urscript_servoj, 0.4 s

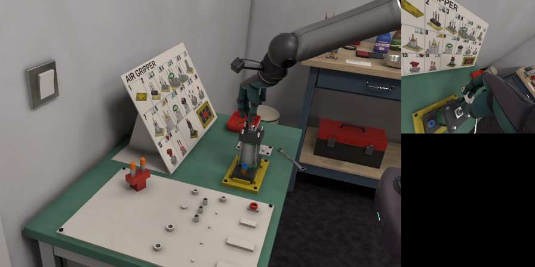R joints 6 10 9 107 -43 49 81, 512 -61 168, -1 1 -100, 61 -79 -1, 14, tips 15 32 124, 24 61 125, 6 62 125, -10 40 66, -21 39 59. Torso joints 634. Base. Camera 344 881 588, 27 -85 -46, -94 -33 6
servoj([0.1008, 0.1816, 0.1648, 1.8707, -0.7531, 0.8541, 1.4078])
rq_move(218)
set_thumb([0.015, 0.032, 0.124])
set_index([0.024, 0.061, 0.125])
set_middle([0.006, 0.062, 0.125])
set_ring([-0.010, 0.040, 0.066])
set_little([-0.021, 0.039, 0.059])
set_torso([0.634])
set_base([0.000, 0.000, 0.0000])

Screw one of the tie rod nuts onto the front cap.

servoj([0.4809, 0.1007, 0.3604, 1.9670, -0.2525, 0.4524, 0.3073])
rq_move(217)
set_index([0.023, 0.062, 0.125])
